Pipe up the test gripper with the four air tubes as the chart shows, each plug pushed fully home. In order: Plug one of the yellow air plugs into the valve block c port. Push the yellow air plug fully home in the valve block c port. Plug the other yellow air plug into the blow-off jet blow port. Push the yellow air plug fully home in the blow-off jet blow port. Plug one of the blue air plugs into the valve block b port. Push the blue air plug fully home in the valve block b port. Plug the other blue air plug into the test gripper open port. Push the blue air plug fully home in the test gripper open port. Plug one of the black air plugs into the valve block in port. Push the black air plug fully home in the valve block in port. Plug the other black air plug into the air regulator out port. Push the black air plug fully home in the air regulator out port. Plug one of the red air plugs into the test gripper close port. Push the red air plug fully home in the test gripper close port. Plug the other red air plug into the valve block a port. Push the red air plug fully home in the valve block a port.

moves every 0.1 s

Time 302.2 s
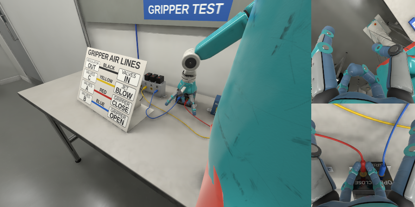C536 R537589378504600507477494597095t500405609i595500609m500515626r485500626e583487350 L423453265500600500554500584050t500532623i573500623m500468623r517500579e411431201 E443535

hold
R500499500
hold
R500499500
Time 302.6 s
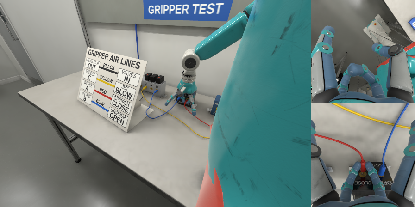C536 R537589378504600507477494597095t500405609i595500609m500515626r485500626e583487350 L423453265500600500554500584050t500532623i573500623m500468623r517500579e411431201 E443535

R501499501
hold
R502498501
R502498501
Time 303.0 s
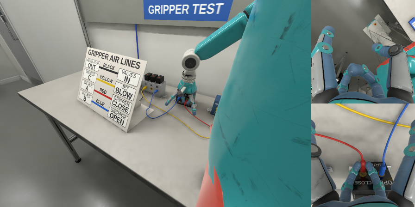C536 R538590379504600506477495597095t500405609i595500609m500514626r485500626e583487350 L423453265500600500554500584050t500532623i573500623m500468623r517500579e411431201 E443535

R502499501
R501499501
hold
hold
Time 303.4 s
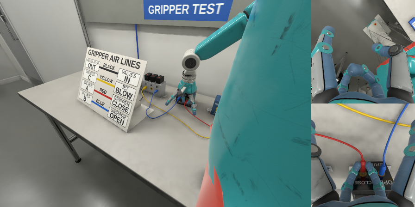C536 R538590379504600506477495597095t500405609i595500609m500514626r485500626e583487350 L423453265500600500554500584050t500532623i573500623m500468623r517500579e411431201 E443535

R502498501
R502498502
R503498503
R503498503 L501499500
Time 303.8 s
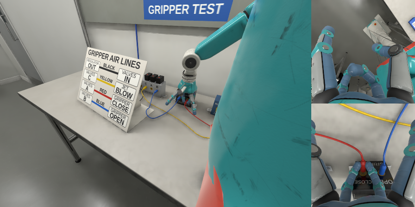C536 R538590379503600506477495597095t500405609i595500609m500514626r486500625e583487350 L423453265500600500554500584050t500532623i573500623m500468623r517500579e411431201 E443535

R503498504
R503498504
hold
hold
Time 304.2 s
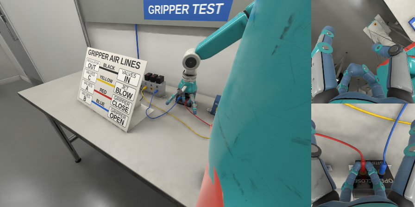C536 R538590380503600506477495597095t500405609i595500609m500514626r486500625e583487350 L423453265500600500554500584050t500532623i573500623m500468623r517500579e411431201 E443535

hold
R502498502
hold
R501498501
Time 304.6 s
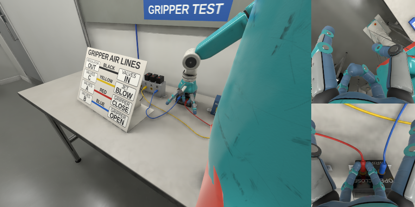C536 R538589380503600506477495597095t500405609i595500609m500514626r486500625e583487350 L423453265500600500554500584050t500532623i573500623m500468623r517500579e411431201 E443535

R500498500
R500498499
hold
hold
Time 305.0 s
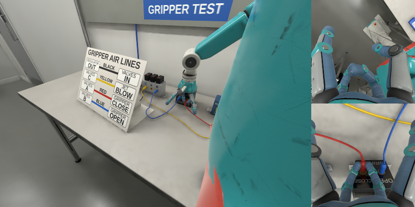C536 R538589380504600507477494597095t500405609i595500609m500515626r486500625e583487350 L423453265500600500554500584050t500532623i573500623m500468623r517500579e410431201 E443535

Rm500507500r493500500
Rm500506500r494500500
Rm500506500r494500500
Rm500507500r493500500
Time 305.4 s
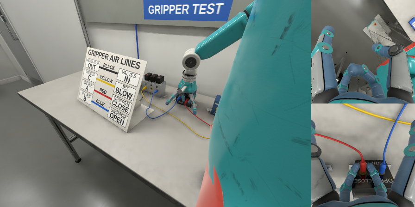C536 R538589380504600507477494597101t500405609i595500609m500520626r480500625e583487350 L423453265500600500554500584050t500532623i573500623m500468623r517500579e410431201 E443535

Rm500504499r496500499
hold
Rm500500499r499500499
Rm500500499r500500499
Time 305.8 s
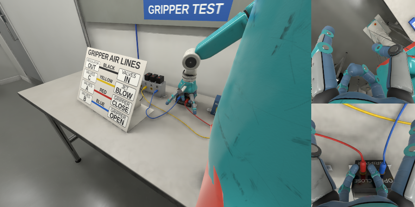C536 R538589380504600507477494597104t500405609i595500609m500523624r477500624e583487350 L423453265500600500554500584050t500532623i573500623m500468623r517500579e411431201 E443535

Rm500500499r500500499
hold
hold
R498499497
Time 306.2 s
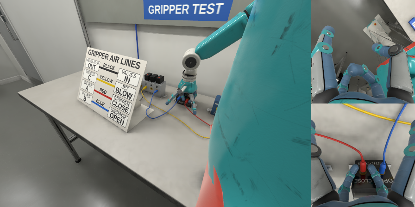C536 R538589380504600507477494597104t500405609i595500609m500523624r477500623e583487350 L423453265500600500554500584050t500532623i573500623m500468623r517500579e411431201 E443535

R497500494
R496501493501499499500
R497501493
R498500495
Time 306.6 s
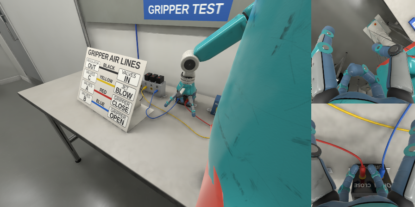C536 R536590377504600507476494597104t500405609i595500609m500523624r477500623e583488350 L423453265500600500554500584050t500532623i573500623m500468623r517500579e411431201 E443535

hold
hold
hold
Rm500494501r506500501
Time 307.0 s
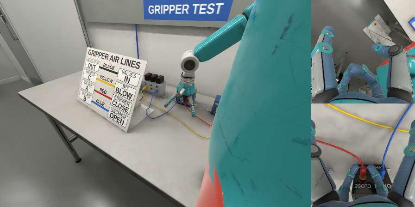C536 R536591377504600507476494597104t500405609i595500609m500523624r477500623e583488350 L423453265500600500554500584050t500532623i573500623m500468623r517500579e410431201 E443535

hold
Rm500494501r506500501
Rm500494500r506500500
Rm500494500r506500500
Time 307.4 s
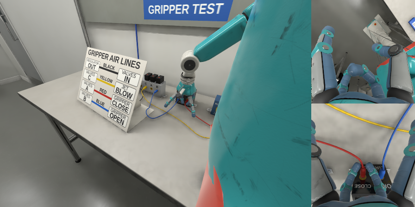C536 R536590377504600507476494597097t500405609i595500609m500516625r484500625e583488350 L423453265500600500554500584050t500532623i573500623m500468623r517500579e410431201 E443535

Rm500493499r507500500
Rm500492499r508500499
Rm500493498r507500498
hold
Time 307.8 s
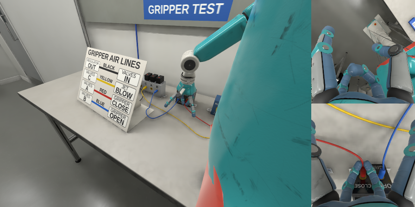C536 R536590377505600508476494597090t500405609i595500609m500510624r489500625e583488350 L423453265500600500554500584050t500532623i573500623m500468623r517500579e410431201 E443535

Rm500497499
hold
hold
hold
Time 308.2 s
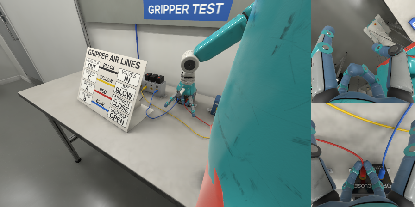C536 R536590377505600508476494597090t500405609i595500609m500509624r489500625e583488350 L423453265500600500554500584050t500532623i573500623m500468623r517500579e410431201 E443535

hold
hold
hold
hold
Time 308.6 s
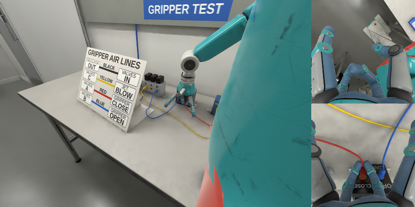C536 R536590377505600507476494597090t500405609i595500609m500509624r489500625e583488350 L423453265500600500554500584050t500532623i573500623m500468623r517500579e410431201 E443535

hold
hold
hold
hold
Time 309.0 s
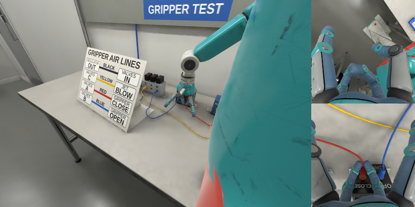C536 R536591377505600507476494597090t500405609i595500609m500509624r489500625e583488350 L423453265500600500554500584050t500532623i573500623m500468623r517500579e410431201 E443535

hold
R501497501
R502497502
R503498503
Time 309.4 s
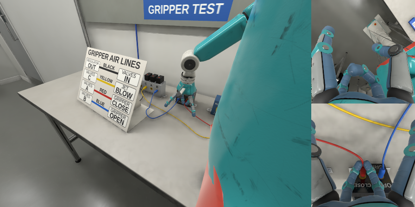C536 R537590377504600507476494597090t500405609i595500609m500509624r490500625e583488350 L423453265500600500554500584050t500532623i573500623m500468623r517500579e411431201 E443535

R503498503
R503498504
R504498505
R505499506m500497499
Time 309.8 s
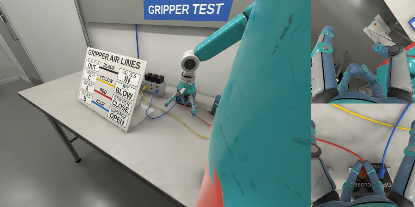C536 R537590378504600507476494597089t500405609i595500609m500508624r490500624e583488350 L423453265500600500554500584050t500532623i573500623m500468623r517500579e411431201 E443535

R506499507m500496498r506500497
R506498508m500495498r508500496
R506498509m500495497r510500495
R507498510m500494497r512500494
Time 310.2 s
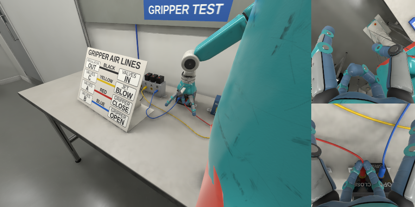C535 R537591379504600506476495597088t500405609i595500609m500507623r491500624e583488350 L423453265500600500554500584050t500532623i573500623m500468623r517500579e411431201 E443535

R508498511r513500493
R509497512m500493497
R509498512
R509498512
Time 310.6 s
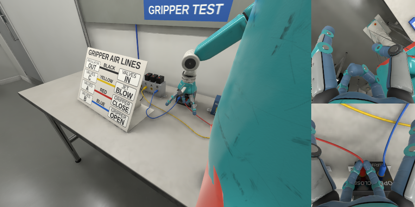C535 R538590380504600506476495597088t500405609i595500609m500507623r492500624e583488350 L423453265500600500554500584050t500532623i573500623m500468623r517500579e411431202 E443535

hold
hold
R506498507
R505498505
R503498502
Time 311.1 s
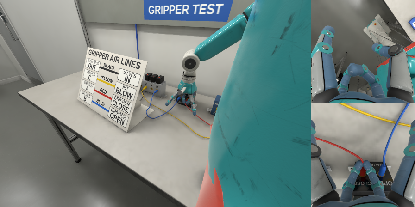C535 R538590380504600506476495597088t500405609i595500609m500507623r492500624e583488350 L423453265500600500554500584050t500532623i573500623m500468623r517500579e411431201 E443535

R501498500m500499500r503500499
R500498499m500498499r504500498
R499498497r504500498
R498498496m500498499r503500498
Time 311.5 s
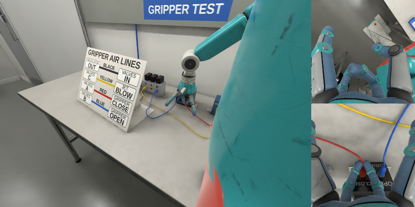C536 R537590379504600507476494597089t500405609i595500609m500508624r491500625e583488350 L423453265500600500554500584050t500532623i573500623m500468623r517500579e410431201 E443535

R498498495m500498499
Rm500498499r503500498
Rr504500498
hold
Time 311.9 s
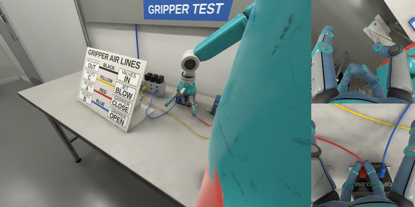C536 R537590378505600508476494597090t500405609i595500609m500510624r488500625e583488350 L423453265500600500554500584050t500532623i573500623m500468623r517500579e410431201 E443535

hold
hold
R500498499
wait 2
Rm500506500r494500500
hold
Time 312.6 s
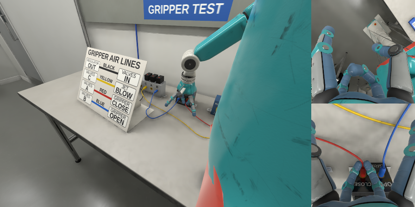C536 R537590378505600508476494597091t500405609i595500609m500510624r488500625e583488350 L423453265500600500554500584050t500532623i573500623m500468623r517500579e410431201 E443535

Rm500506500r494500500
Rm500506500r494500500
Rm500506499r494500499
Rm500506499r494500499
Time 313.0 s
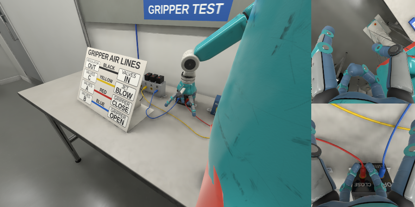C536 R537590378504600507476494597098t500405609i595500609m500517624r481500625e583488350 L423453265500600500554500584050t500532623i573500623m500468623r517500579e410431201 E443535

Rm500506499r494500499
Rm500507499r493500499
Rm500508500
hold
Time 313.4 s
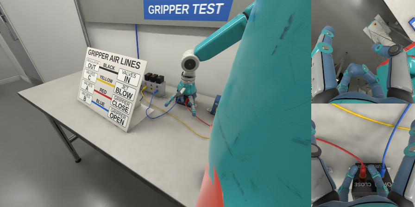C536 R537590378504600507476494597105t500405609i595500609m500524623r474500623e583488350 L423453265500600500554500584050t500532623i573500623m500468623r517500579e411431201 E443535

hold
hold
R500494498
R499489496
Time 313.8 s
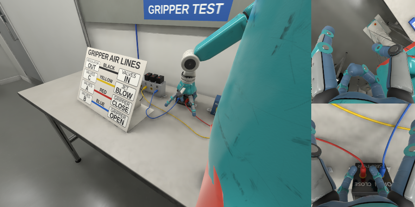C536 R537589378505600507476494597109t500405609i595500609m500528623r472500623e583487350 L423453265500600500554500584050t500532623i573500623m500468623r517500579e411431201 E443535

R499484494500504500500
R499482493500510500500
R498481492500517501500
R499481491499523501500
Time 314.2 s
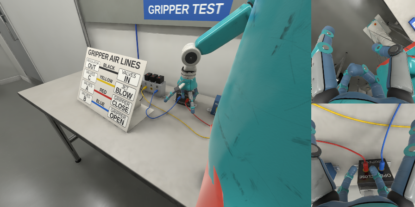C536 R536583375505600507491494599109t500405609i595500609m500528623r472500623e584482350 L423453265500600500554500584050t500532623i573500623m500468623r517500579e411431201 E443535

R501482491499526500500
R502483492499527500500
R502485493500527500500e500486501
R502486494500527500500
